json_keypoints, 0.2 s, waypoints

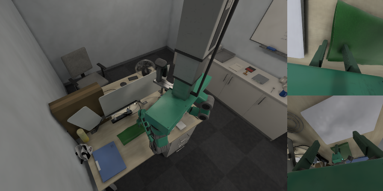R 225 -120 889, 11 28 -95, -93 38 0, 104. L 331 79 755, 2 10 -100, 22 97 10, 44. Base. Camera -231 664 2219, 44 -49 -75, -76 -66 -1
{"right": {"points": [211.7, -153.7, 1003.4, 282.4, -143.1, 888.8, 167.5, -96.5, 889.3]}, "left": {"points": [328.3, 66.9, 874.2, 338.2, 109.5, 757.9, 323.9, 47.5, 751.6]}, "base": [0.0, 0.0, 0.000]}

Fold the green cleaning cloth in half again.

{"right": {"points": [212.0, -153.3, 1003.6, 282.7, -142.7, 889.0, 167.8, -96.1, 889.5]}, "left": {"points": [328.7, 71.1, 870.2, 336.1, 103.5, 752.9, 326.5, 61.9, 748.6]}, "base": [-0.1, 0.0, 0.000]}
